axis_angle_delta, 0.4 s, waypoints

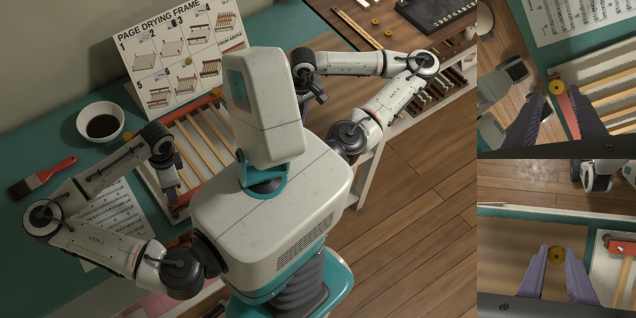R 282 -332 137, 0 -1 -100, 18 98 -1, 25. L 330 90 151, 0 0 -100, 94 -35 0, 42. Base. Camera -356 416 1438, 42 -35 -84, -66 -75 -2

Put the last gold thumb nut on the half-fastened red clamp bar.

right position: 0.7 9.1 -0.3; rotation: 0.03 -0.01 1.00 14.7; gripper: 1.7
left position: 0.0 0.0 0.0; rotation: -0.95 0.21 -0.25 0.1
base: 0.0 0.0 0.0
